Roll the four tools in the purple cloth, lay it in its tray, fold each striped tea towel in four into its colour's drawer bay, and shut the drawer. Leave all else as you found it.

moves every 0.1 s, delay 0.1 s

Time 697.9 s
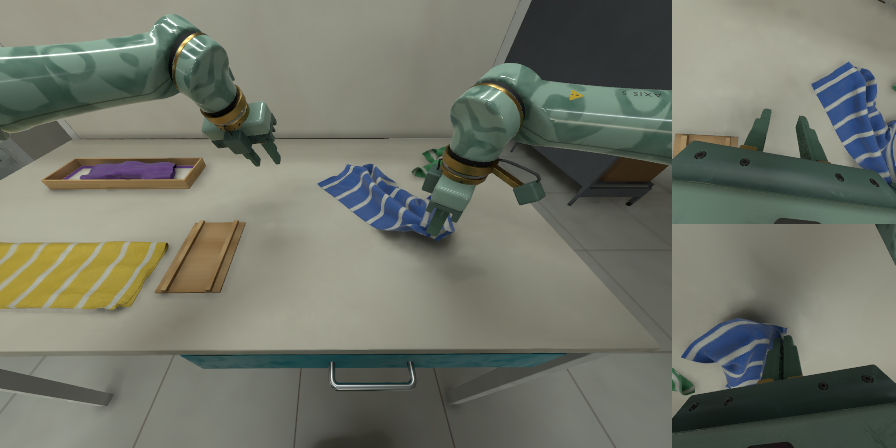C545 R546580322499600502446501416002e609523283 L462565362518589541598484493036e400519289 E500546

R509499485498497499500
R505499493
hold
hold
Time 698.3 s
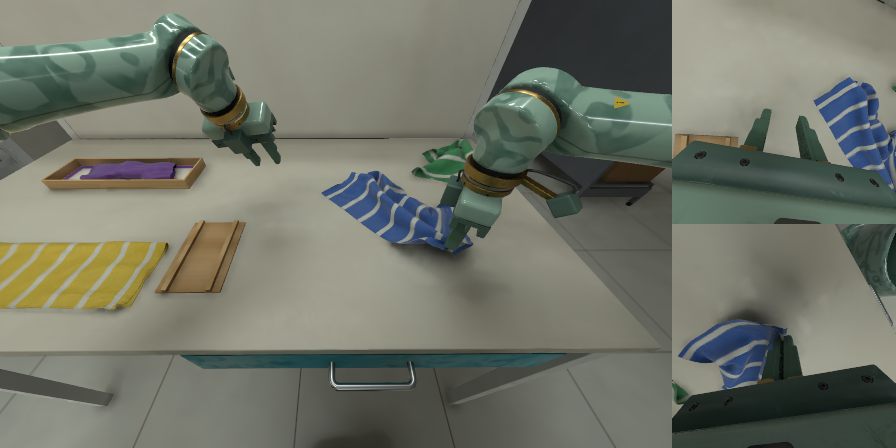C545 R551580314500600500450500413002e614523279 L462565362518589541598484493036e400519289 E500546

hold
R500500499
L505502501
L514506503499499502500
L524512507497499504500
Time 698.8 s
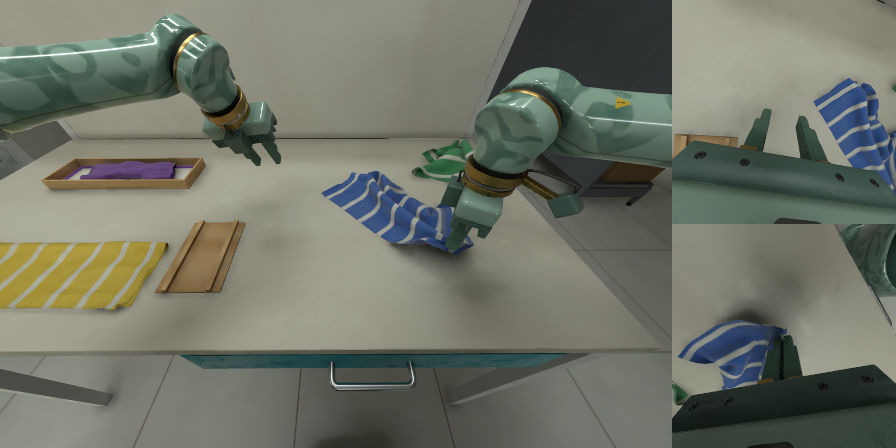C545 R551580314500600500450500413002e614523279 L463566362518589541598484493036e400519290 E500546

L532516510496499505500
L536520511496500506500
L537521510496500506500
L537521510497499506500
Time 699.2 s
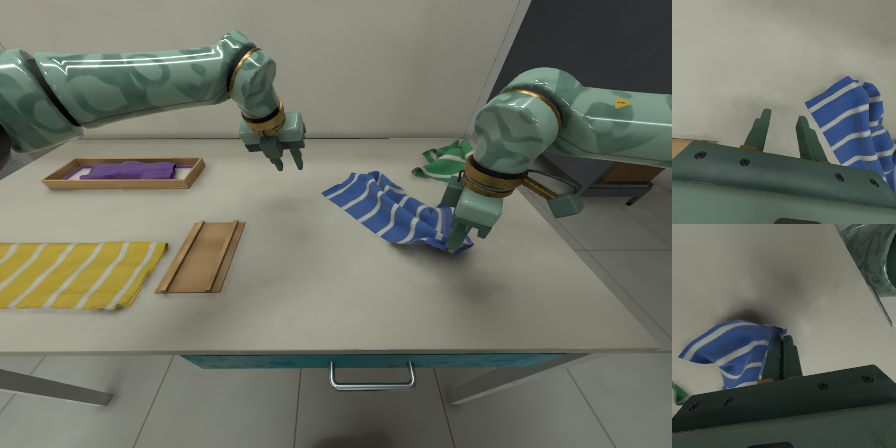C545 R551580314500600500450500413002e614523279 L477574367510593536599492494036e421521299 E500546

L535521511497499505500
L531521511498500504500
L524520509499500503500
L516519508499500502500
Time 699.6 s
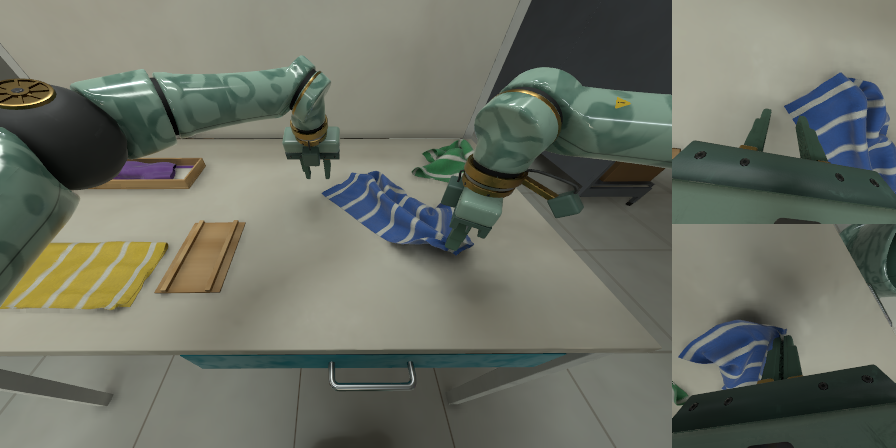C545 R551580314500600500450500413002e614523279 L491583371503595531600498495036e441527302 E500546

L509519507
L506519506
L505518506
L504516505
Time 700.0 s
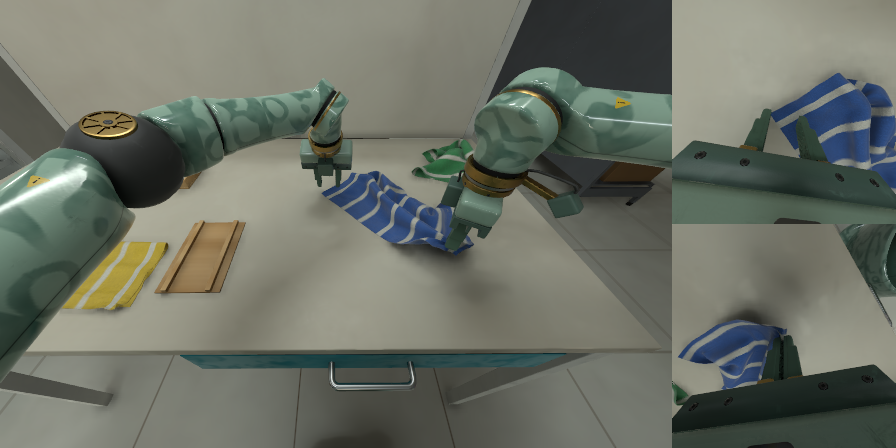C545 R551580314500600500450500413002e614523279 L495591374502595530600499496036e449533302 E500546

L503512503
L501507502501500500500
hold
hold
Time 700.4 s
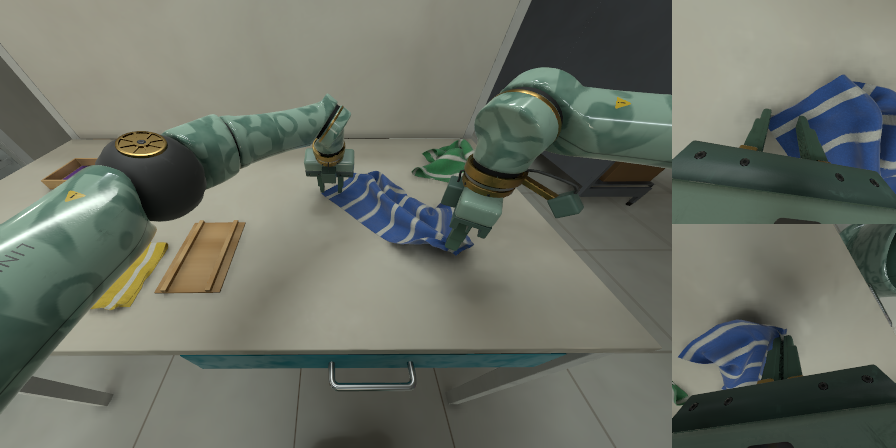C545 R551580314500600500450500413002e614523279 L496596376502595531600499496036e451536302 E500546

hold
L500500499
L500501499
L500503499
L500503500
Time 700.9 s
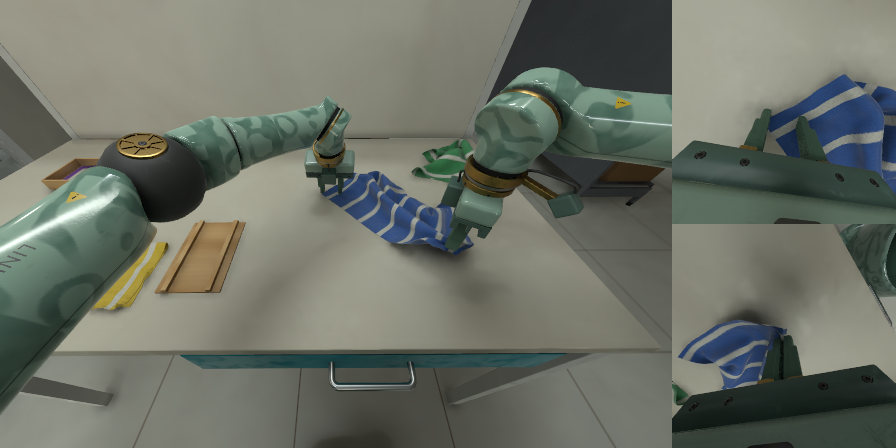C545 R551580314500600500450500413002e614523279 L496596376502595531600499495036e451536302 E500546

L500504500
hold
L500504499500500500493
L501504499
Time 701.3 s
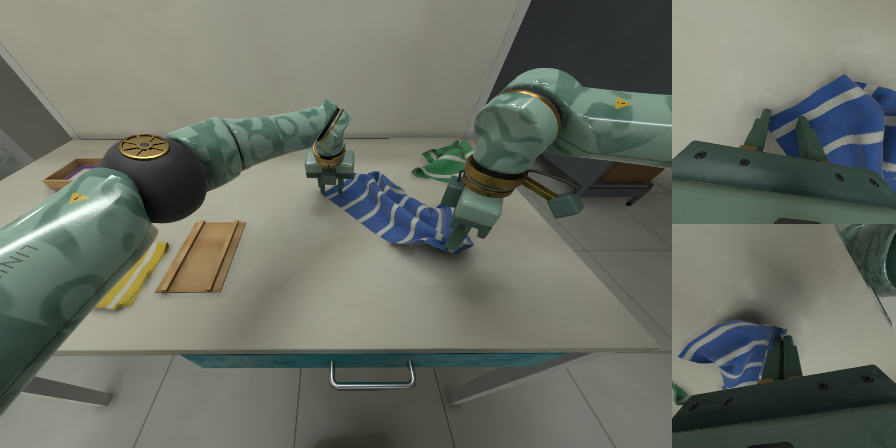C545 R551580314500600500450500413002e614523279 L496596376502595531600499495034e451536302 E500546

L501503500499500500496
L502503499
L502503499500500500494
hold
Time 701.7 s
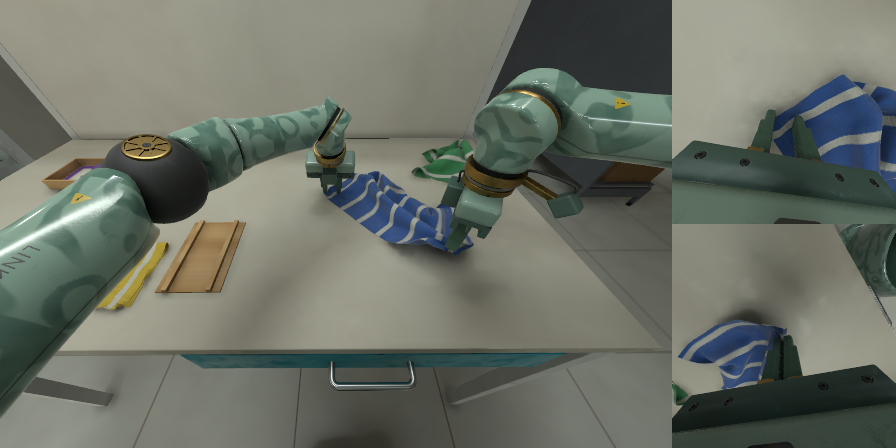C545 R551580314500600500450500413002e614523279 L497596376502595531600499496025e452536302 E500546

L501503500500500500495
hold
L501503499499500500495
L502503499
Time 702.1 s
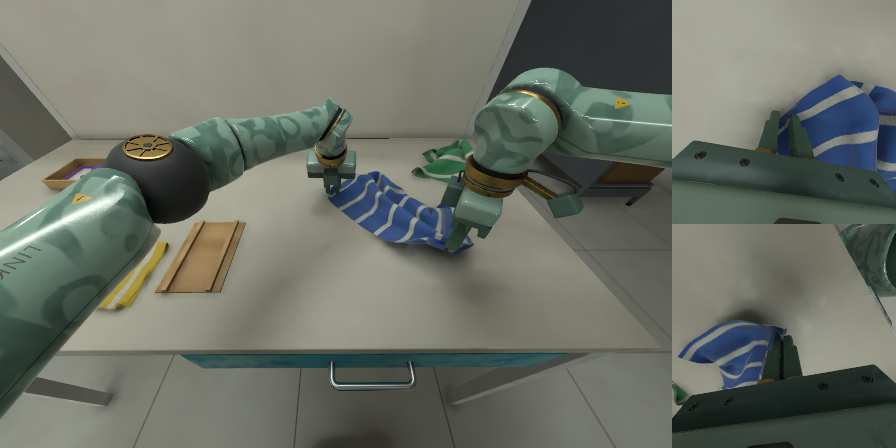C545 R551580314500600500450500413002e614523279 L497596376502595531600500495014e452536302 E500546

L502503499500500500497
L502503499
L502503499500500500495
hold
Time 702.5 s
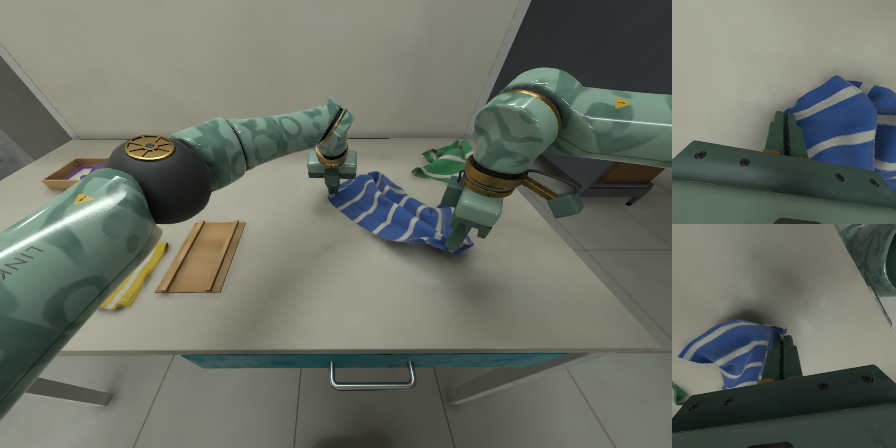C545 R551580314500600500450500413002e614523279 L497596376502595531600500495004e453536302 E500546

hold
hold
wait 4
R499498500 L501500499499500499500
R499496501500499500500 L501496498498499499500
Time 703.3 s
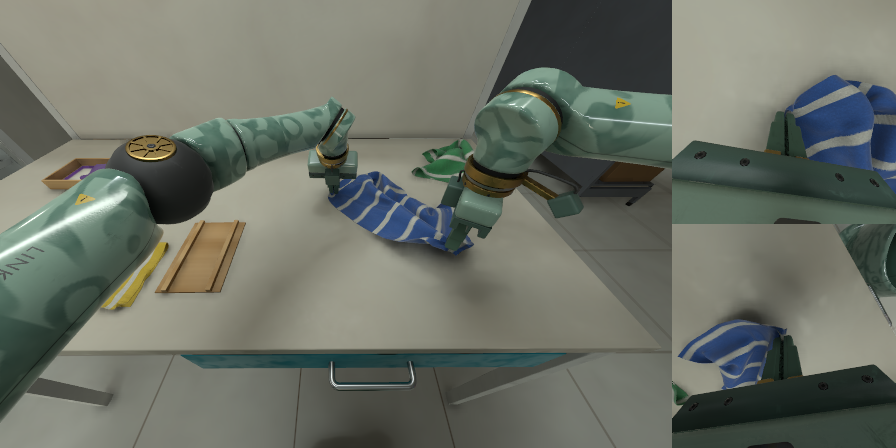C545 R551580314500600500450500413002e614523279 L498596376502595531600500496002e453536302 E500546

R499493501501498501500 L499490498498497498500
R498491500 L498485498498496498500
R498489500500498501500 L497482496498496497500
R498488502500497502500 L497480495498495497500
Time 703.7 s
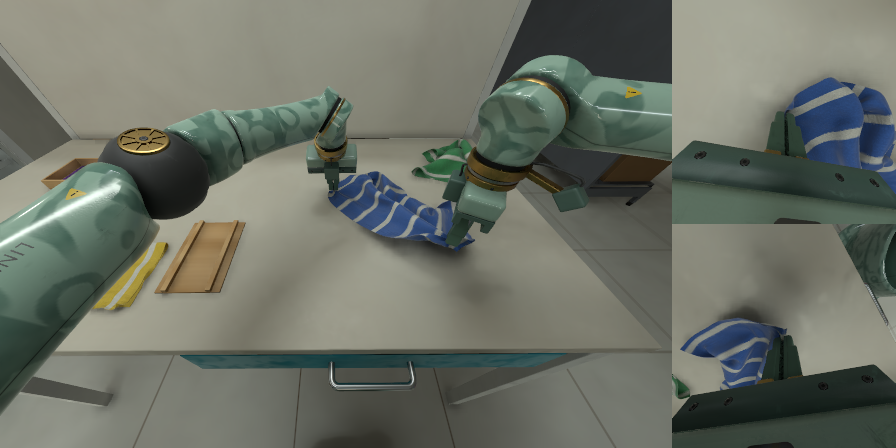C545 R550577315499600500452500412002e614522279 L498592375503596528600497500002e452534302 E500546

R498487502500497502500 L496479495497494497500
R498487502500498502500 L496478494497494496500
R498484502500497502500 L495476493497493496500
R497481502501497502500 L493474492496492495500
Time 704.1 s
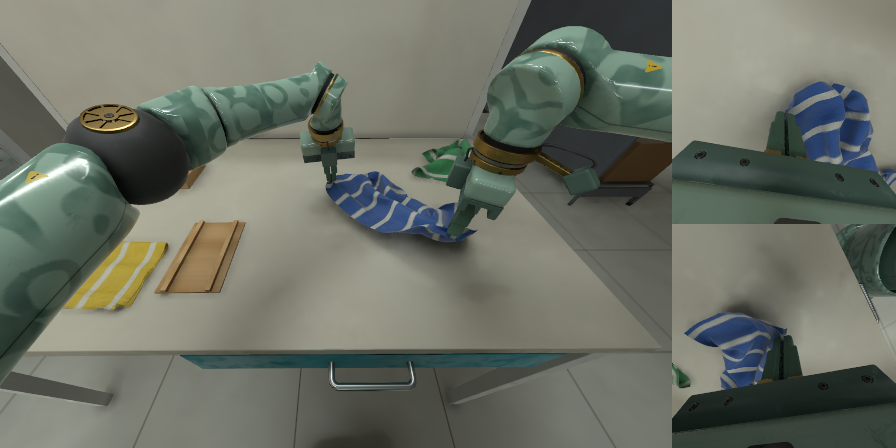C545 R549572316496600500455498411002e613520278 L496583373506597525599491508002e449529302 E500546

R497478503501497503500 L493471490495490494500
R498476503500496503500 L491469489495488493500
R498474503500495503500 L489467487495487493500
R497472503500495504500 L487465486494486493500
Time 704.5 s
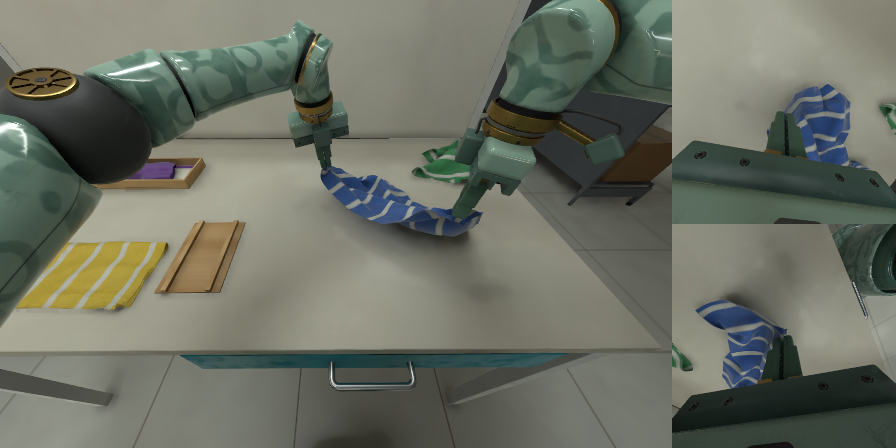C545 R548562317492600501460497408002e613516277 L493571369511597520596484524002e443522301 E500546

R497470503500495504500 L487465484494485493500
R498471503501495504500 L487465483494485492500
R497471503501495504500 L486466483493484492500
R497472503501495504500 L487467482492484493500
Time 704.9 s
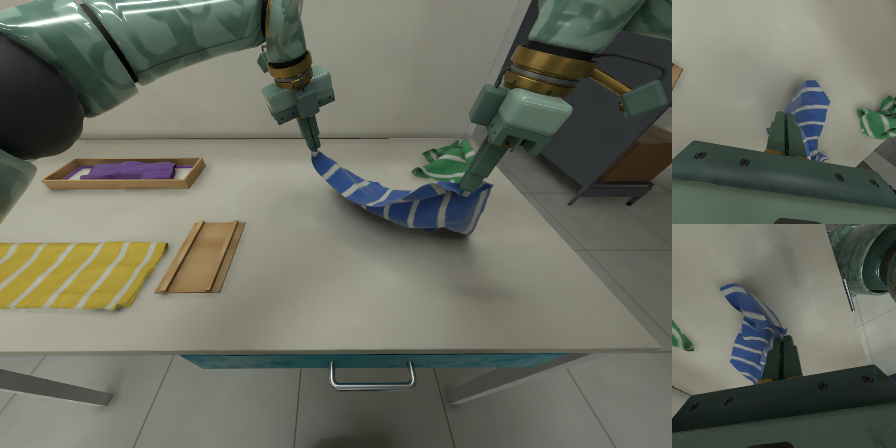C545 R547550319486599501467496406002e612512277 L487556362518597516586476546002e433514299 E500546

R497472503501495504500 L487469483493484494500
R497473503501496504500 L487470483493485494500
R496475504501496504500 L487472484493486495500
R496477503501495504500 L487473484493486495500
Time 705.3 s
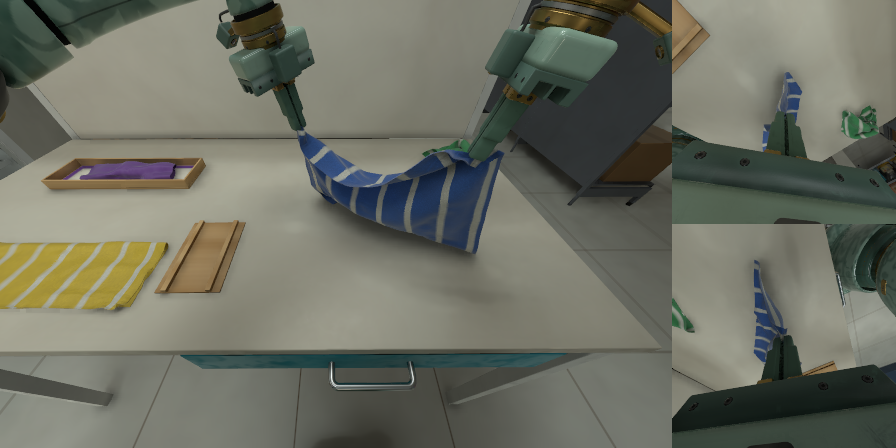C545 R546537321479598501475495403002e609507276 L481542355525596510568475569002e424507294 E500546

R496477503501495504500 L485473482493485496500
R496476503501495504500 L483472480493484496500
R495475504502494504500 L483472478493483496500
R495476505502494503500 L484472478492483495500
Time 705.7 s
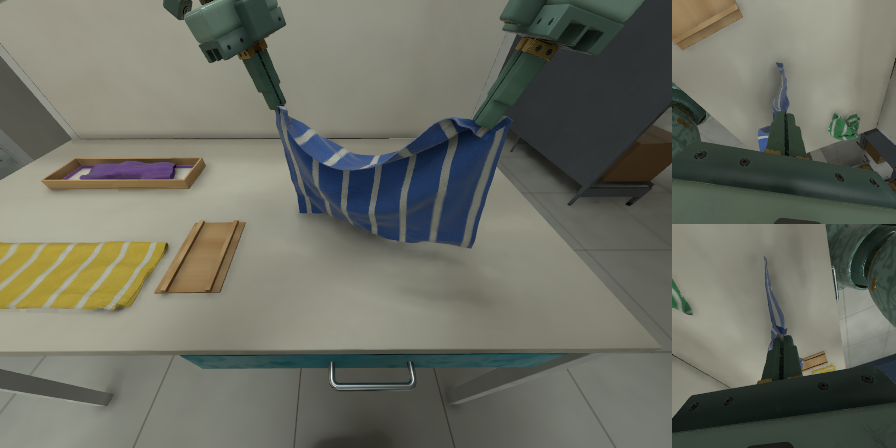C545 R544527323473596500483496402002e606503276 L474530347529595507549479585002e416502290 E500546

R495476505502494503500 L484473478492483496500
R495476505502494504500 L485473477491484496500
R495478504502495504500 L485474477492484496500
R496479503502495504500 L485475478492485497500
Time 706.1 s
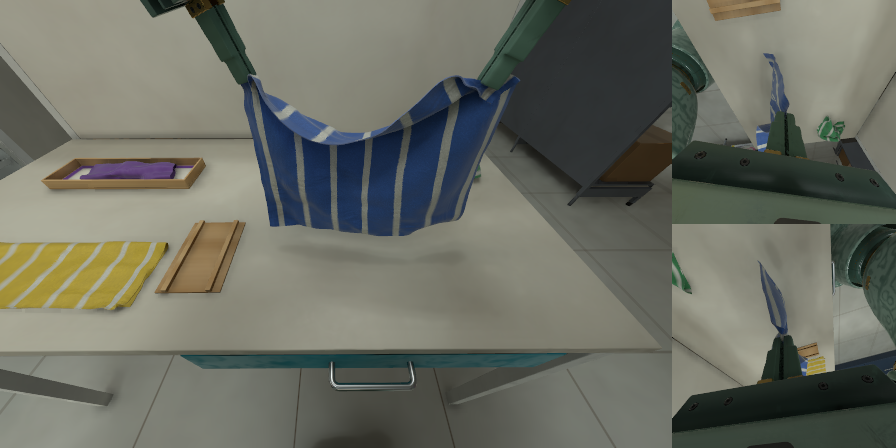C545 R542518325469595500491497400002e603499277 L468520338534594504528486595002e410499286 E500546

R496481502502495503500 L485477479492486498500
R496483502501496503500 L487479482493487498500
R497485502501496503500 L489483485494489498500
R497488502501497502500 L492487487495492498500
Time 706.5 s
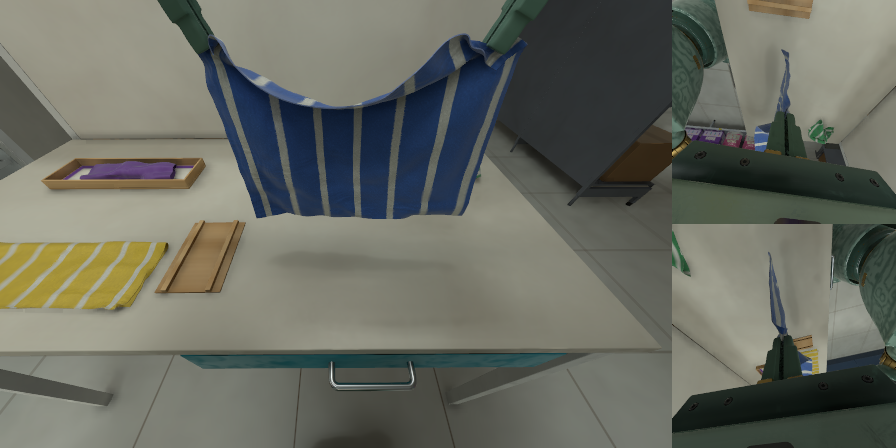C545 R540510326464593500498499400002e598495277 L462510330537593501506497600002e404495279 E500546

R498492501501498501500 L494491491497494499500
R499495501501498501500 L496494494498496500500
R500497500 L498497497499498500500
hold
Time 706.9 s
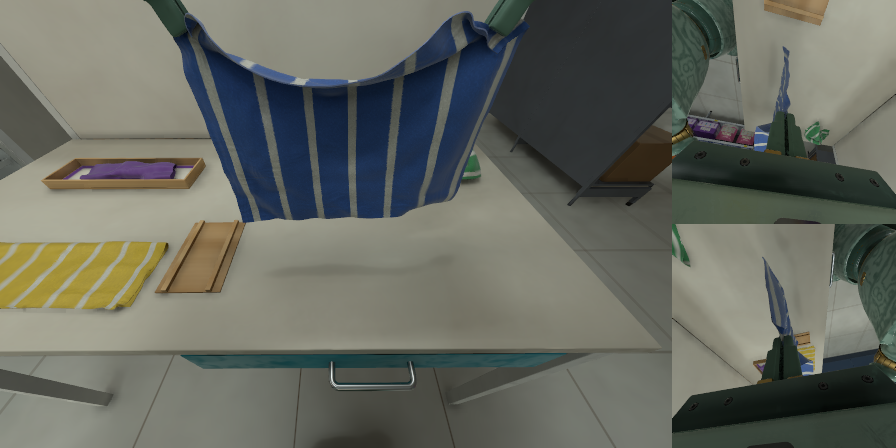C545 R540508327463593500500500400002e597494277 L460508327538593500500500600002e403494278 E500546

hold
hold
R500499499
hold
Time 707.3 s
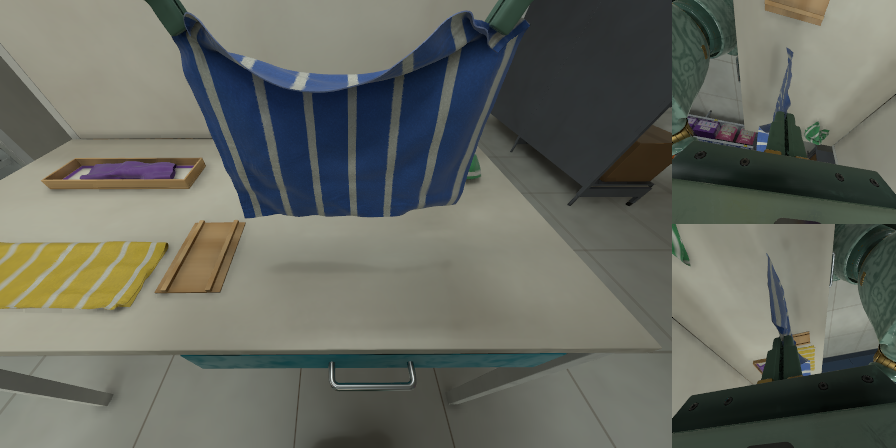C545 R540507327462593500500500400002e597494277 L460508327538593500500500600002e403494277 E500546

hold
hold
E500493
E500475
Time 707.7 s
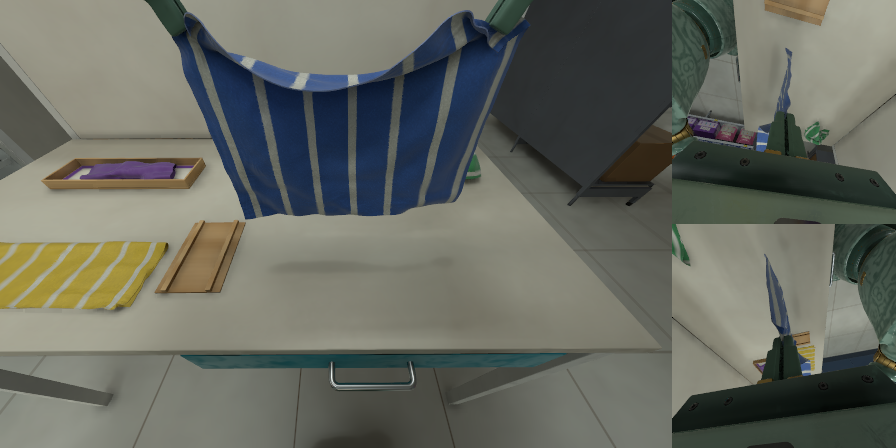C545 R540507327462593500500500400002e597494277 L460508327538593500500500600002e402494277 E500546

E500453
E500442
E500452
hold
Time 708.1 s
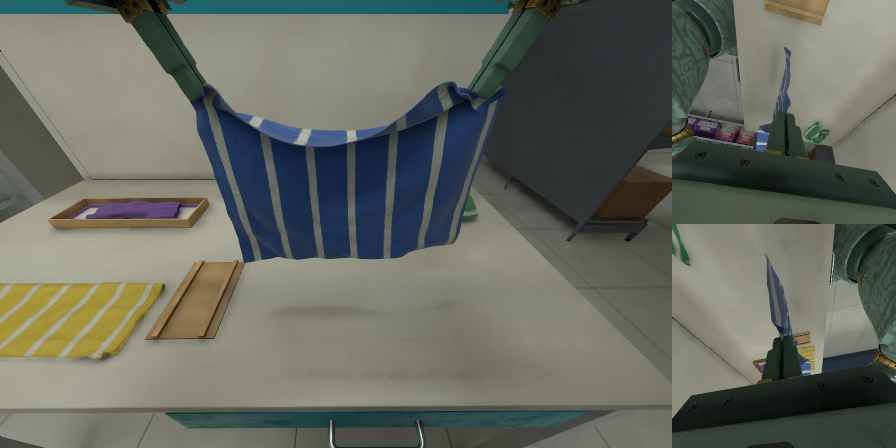C535 R540511325462593500500500400002e597498275 L460511325538593500500500600002e403498276 E500535

hold
hold
hold
hold
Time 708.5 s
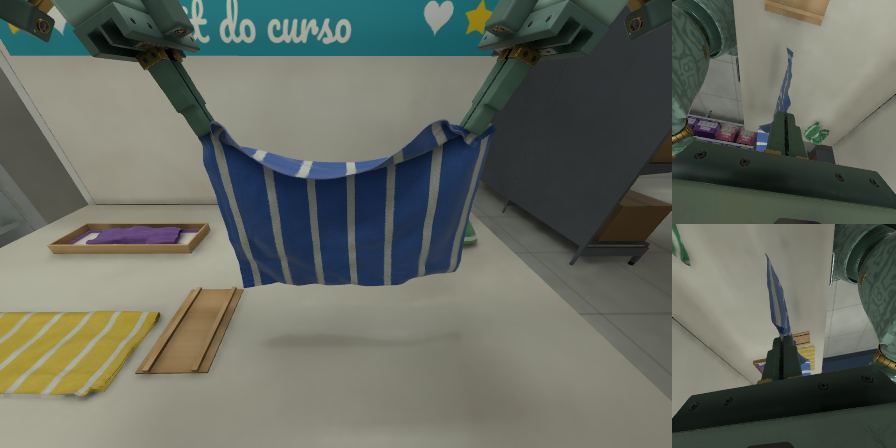C531 R540513324462593500500500400002e597499275 L460513325538593500500500600002e403499275 E500532

hold
hold
hold
hold
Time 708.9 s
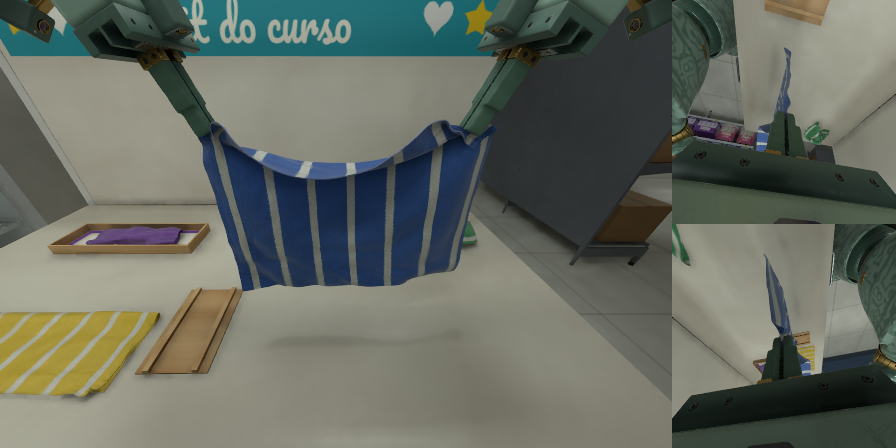C531 R540513324462593500500500400002e597499275 L460513325538593500500500600002e403499275 E500532

hold
hold
hold
hold
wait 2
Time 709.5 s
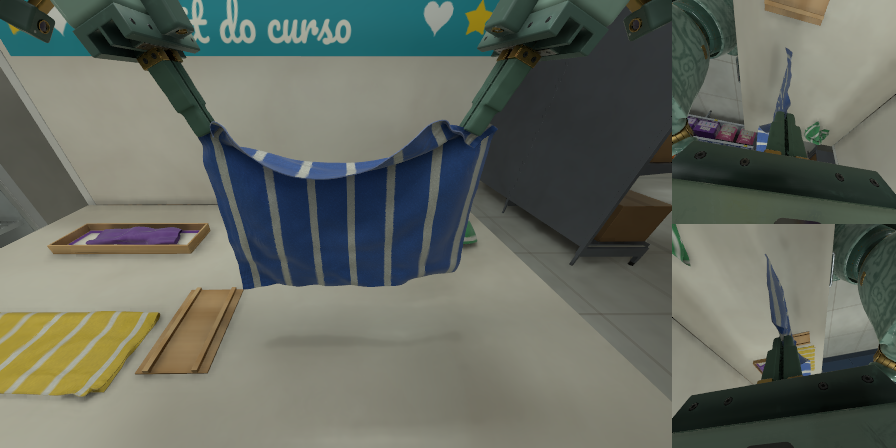C531 R540513324462593500500500400002e597499275 L460513325538593500500500600002e403499275 E500532

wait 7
R500500498 L498500498
R501501497500500499500 L497501496500500501500
R502502496500500498500 L496501495
R502502495 L496501495500500502500
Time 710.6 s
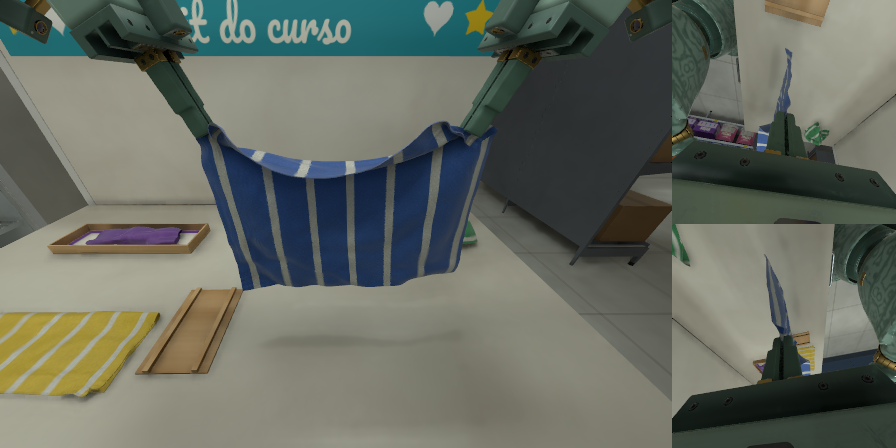C531 R540513324463593500500500400002e597500275 L459513324537593500500500600002e402499275 E500532

R502502495500500499500 L496501496
R502502496500500498500 L496501496500500502500
R502503496 L496501495
R501502495500500499500 L496501495500499502500
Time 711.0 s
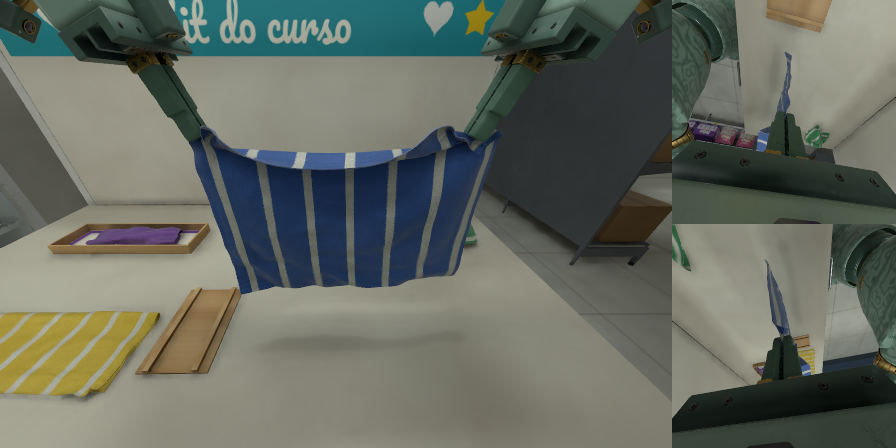C531 R541514322465594500500500400002e598500274 L458514323535594500500500600002e400499274 E500532

R502502495500500499500 L496500495
R502502495500500498500 L496501495500500501500
R502502495 L495501495500500501500
R501502495500500498500 L495501495500500502500
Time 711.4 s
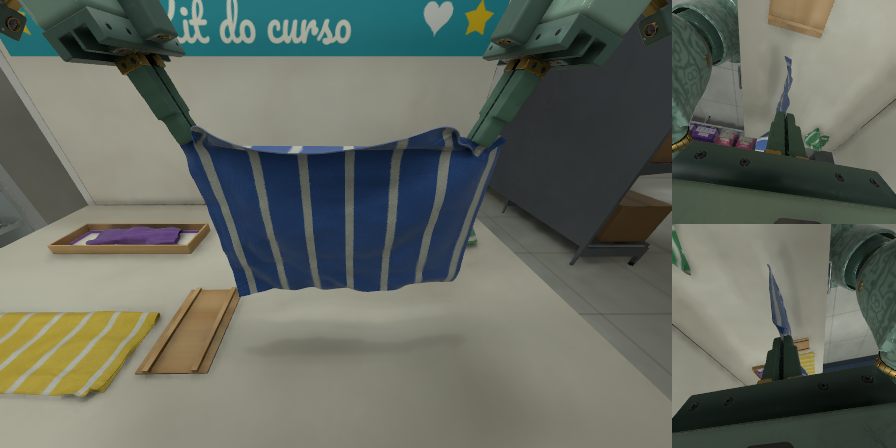C531 R542515321467594500500500400002e600500273 L456515321533594501499500600002e398499272 E500532

R501503496 L496501495
R500499500500500500500 L500499500500500500500
hold
L501499501
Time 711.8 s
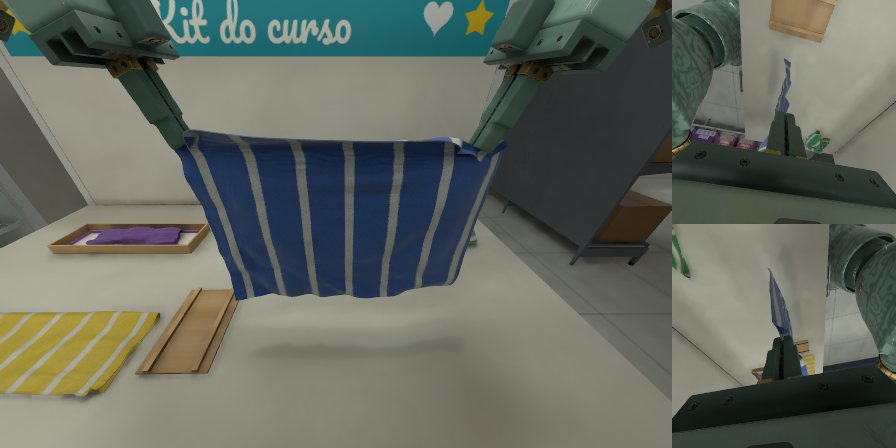C531 R542516320468595500500500400002e600500273 L455515320532595501500500600002e398499272 E500532

hold
hold
hold
R501500499
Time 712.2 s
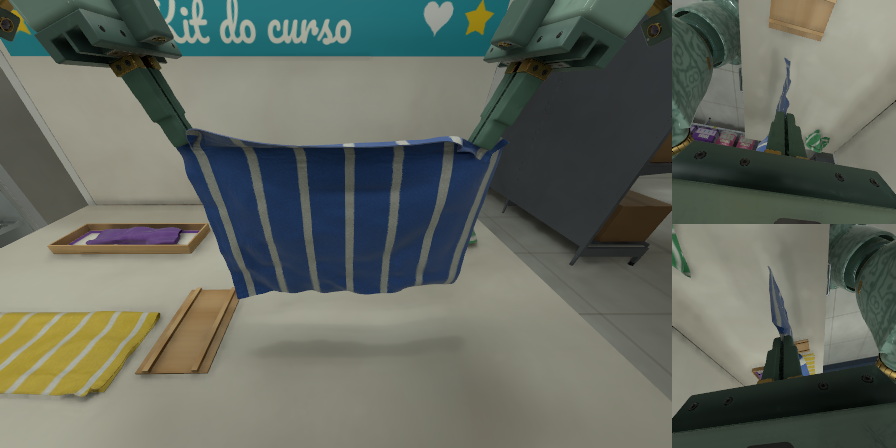C531 R542516320468595500500500400002e600500273 L455515320533595500500500600002e398499272 E500532

hold
hold
hold
hold
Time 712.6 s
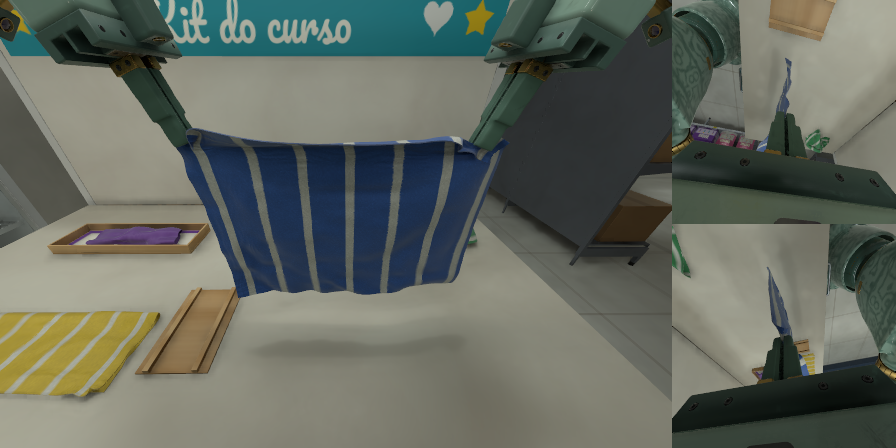C531 R542516320468595500500500400002e600500273 L455515320533595500500500600002e398499272 E500532

hold
hold
hold
hold
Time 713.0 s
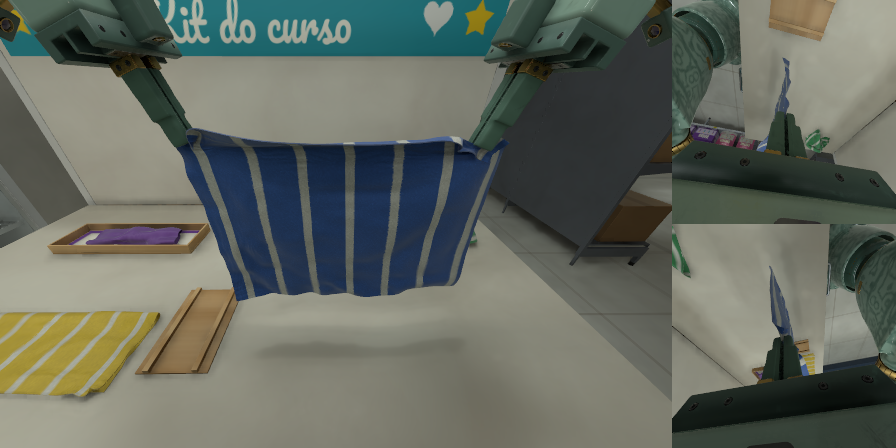C531 R542516320468595500500500400002e600500273 L455515320533595500500500600002e398499272 E500532

hold
hold
hold
R500501489500500499500 L500501489500500501500
